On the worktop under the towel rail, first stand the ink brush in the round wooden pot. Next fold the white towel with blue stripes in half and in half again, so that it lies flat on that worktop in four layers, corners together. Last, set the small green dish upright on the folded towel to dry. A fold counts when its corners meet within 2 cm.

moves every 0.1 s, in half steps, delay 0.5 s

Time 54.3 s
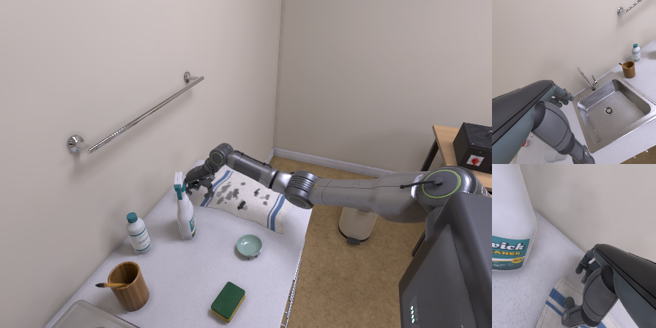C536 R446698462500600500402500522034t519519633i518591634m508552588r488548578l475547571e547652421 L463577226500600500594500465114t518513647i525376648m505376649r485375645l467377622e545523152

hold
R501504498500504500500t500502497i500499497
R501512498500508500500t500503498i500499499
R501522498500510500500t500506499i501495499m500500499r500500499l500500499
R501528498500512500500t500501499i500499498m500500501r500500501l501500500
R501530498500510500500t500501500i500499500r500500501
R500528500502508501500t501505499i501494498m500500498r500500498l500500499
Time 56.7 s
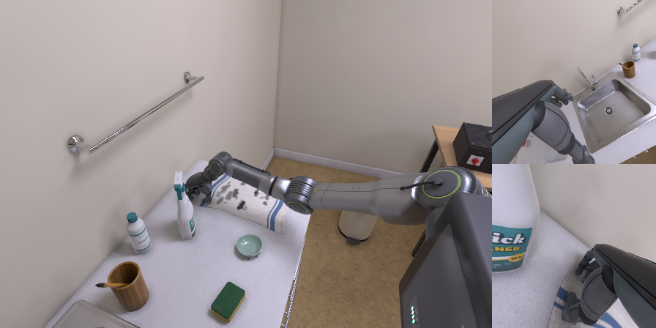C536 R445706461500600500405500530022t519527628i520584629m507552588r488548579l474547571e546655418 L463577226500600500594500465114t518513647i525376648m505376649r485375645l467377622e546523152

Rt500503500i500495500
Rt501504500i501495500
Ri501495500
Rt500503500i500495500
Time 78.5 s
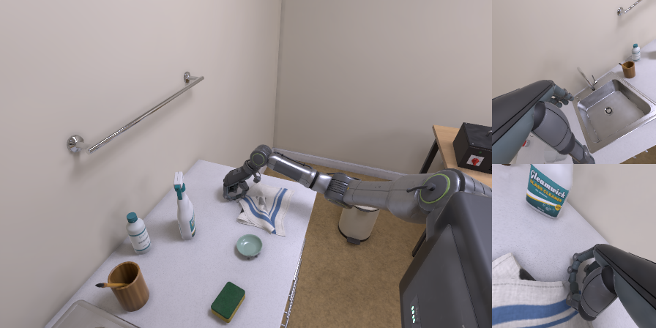C536 R485706466503600500400503506000t521547627i529558629m507552581r489548572l475548565e585664432 L463577227500600500594500465114t518513647i525376648m505376649r485375645l467377622e546522152

R505464499501500505500m500501499r500502498
R505464499500500504500
R504472498
R503484499499500502500
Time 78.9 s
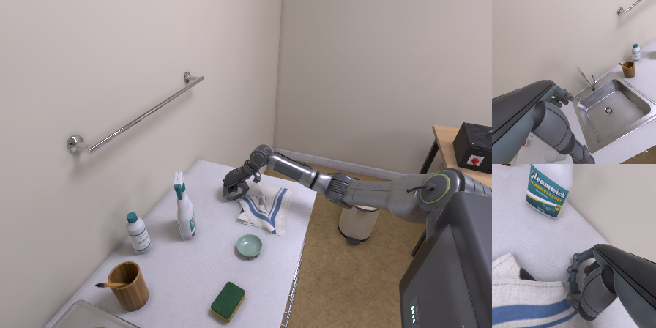C536 R485706466503600500400503507000t521547628i529558629m507552576r488549568l475549562e585664432 L463577227500600500594500465114t518513647i525376648m505376649r485375645l467377622e546522152

R503492499
R503496499
hold
hold
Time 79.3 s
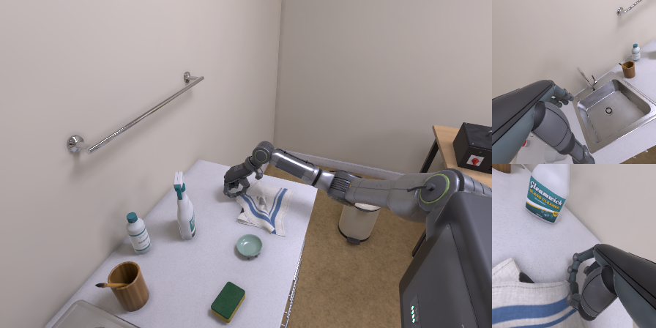C536 R486700466501600500400501507000t521547628i529558629m507553575r488551566l474550560e587663434 L464577227500600500594500465114t518513647i525376648m505376649r485375645l467377622e546522152

R509486501501498503500
R518470501502496504500
R535446504503490507500
R550428506503486511500
R564416510502484515500
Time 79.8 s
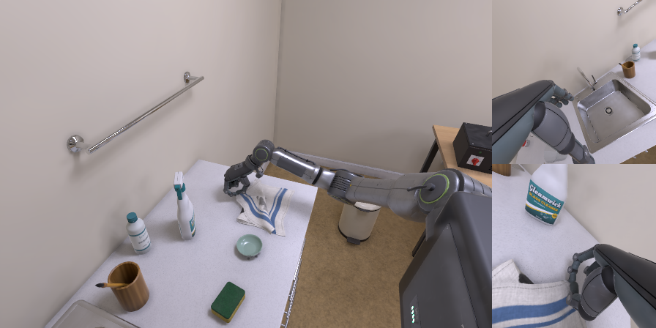C536 R486699466500600500400500507000t521547628i529558629m507553575r488551566l474550560e588662435 L463577227500600500594500465114t518513647i525376648m505376649r485375645l467377622e546522153

R571420510500484519500
R563436507499486518500t500509495
R548456505499488513500
R526476504499492509500
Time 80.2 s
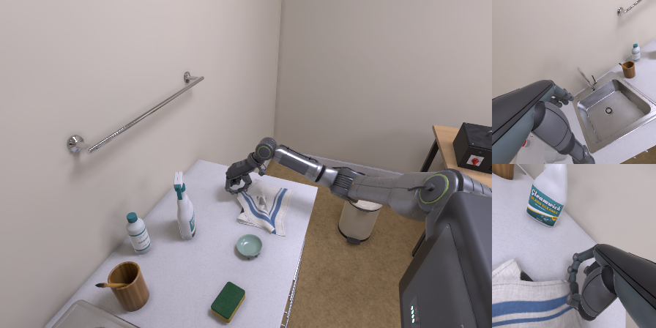C536 R488695466498600501400498504000t521547628i529558629m507553575r488551566l474550560e591660437 L463577227500600500594500465114t518513647i525376648m505376649r485375645l467377622e546522152

R509488501
hold
hold
hold
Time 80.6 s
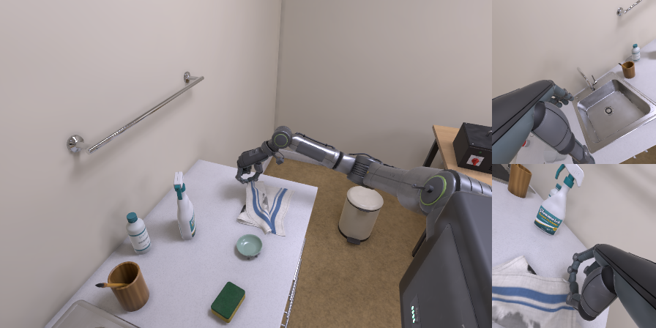C536 R499682468488599502401488495000t522547628i529558629m507553575r488551566l474550560e608650445 L464577227500600500593500465114t518513647i525376648m505376649r485375645l467377622e545523152

hold
hold
hold
R502498497
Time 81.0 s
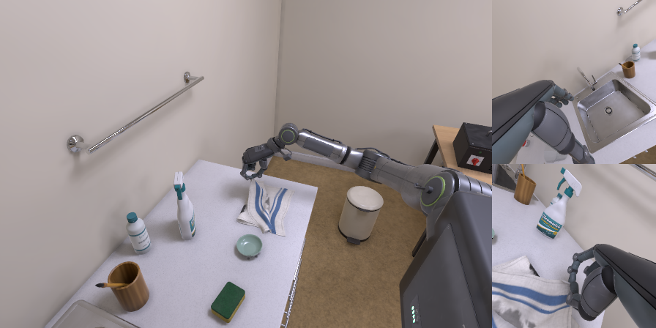C536 R501679469484599501402484491000t521547628i529558629m507553575r488551566l474550560e613647446 L463577227500600500594500465114t518513647i525376648m505376649r485375645l467377622e546522153

hold
hold
hold
R514488499500498504500
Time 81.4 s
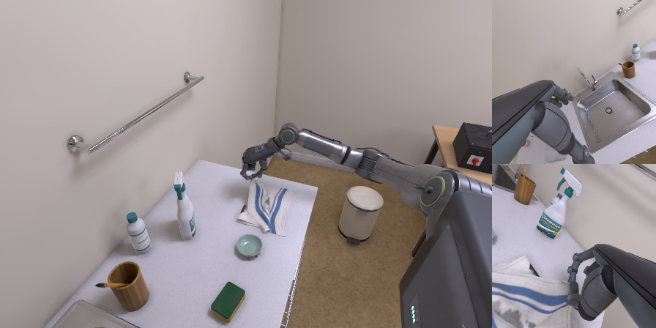C536 R502679469484599501402484491000t521547628i529558629m507553575r488551566l474550560e613647446 L463577227500600500594500465114t518513647i525376648m505376649r485375645l467377622e546522153

R528480503499494509500
R556470508500488516500
R578466509500482523500
R589474511498480527500
R588486513498480527500
R583498512496480526500
R581510513496480526500
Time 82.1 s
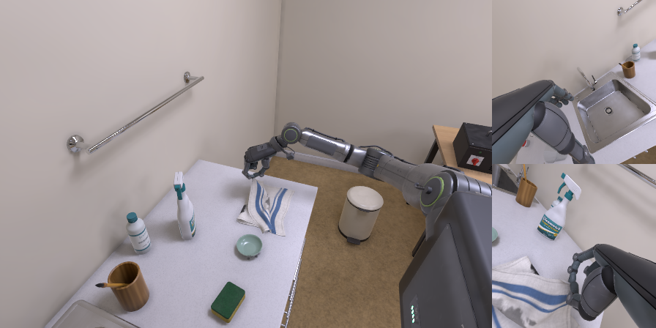C536 R504677469481598500402481489000t521547628i529558629m507553575r488551566l474550560e616645447 L463577227500600500593500465114t518513647i525376648m505376649r485375645l467377622e546522153

R582522514494480526500
R582536514494480526500
R585548513494482526500
R575552510493484524500
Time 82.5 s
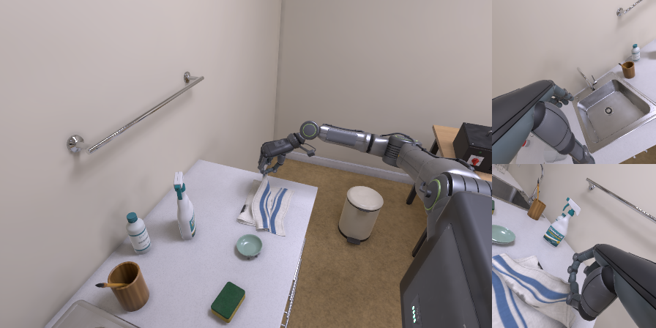C536 R516673471469595498407469479000t521547628i529558629m507553575r488551566l474550560e634633449 L464577227500600500594500465114t518513647i525376648m505376649r485375645l467377622e546523152

R557546506494488518500
R533532503496492511500
R514516499
hold
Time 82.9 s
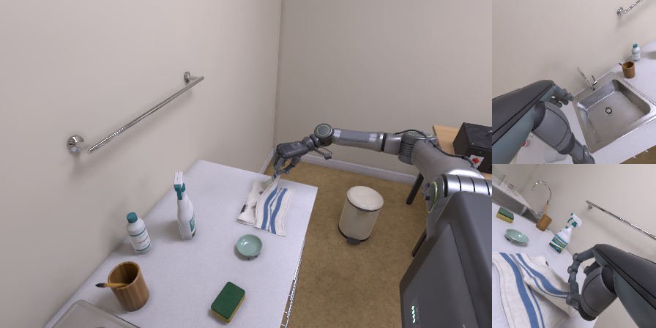C536 R531677473454588489418453469000t521547628i529558629m507553575r488551566l474550560e645628447 L463577227500600500594500465114t518513647i525376648m505376649r485375645l467377622e546522153

hold
R502498497501498498500
hold
hold
